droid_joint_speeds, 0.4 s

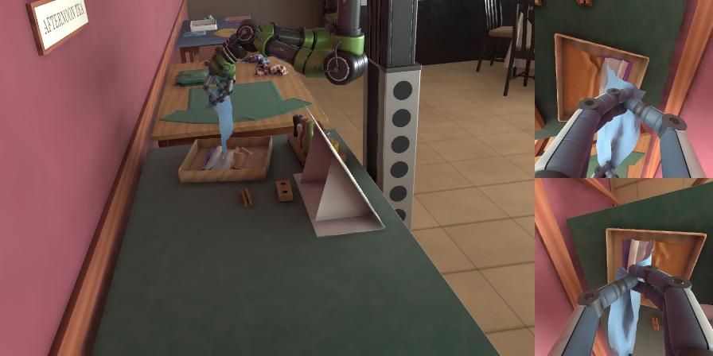R joints -5 -20 123 -10 -49 -170, 460 -212 264, 27 -4 -96, -96 5 -27, 0, tips 0 9 139, 12 15 144, -12 14 144. L joints -41 -4 111 -35 -63 -137, 472 -18 274, 27 -3 -96, 96 -4 27, 0, tips 0 8 142, 12 4 145, -12 -2 143. Torso joints 840. Base. Camera 451 1632 743, -7 -90 -42, -99 11 -7

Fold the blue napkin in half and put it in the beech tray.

[0.04, 0.05, -0.19, 0.07, 0.10, -0.07, 1.00, 0.000, 0.000, 0.000, 0.000, 0.000, 0.000, 0.000, 0.000, 0.000, 0.00, 0.04, -0.15, -0.01, 0.03, 0.07, 1.00, 0.000, 0.000, 0.000, 0.000, 0.000, 0.000, 0.000, 0.000, 0.000, 0.000, 0.000, 0.000, 0.000]
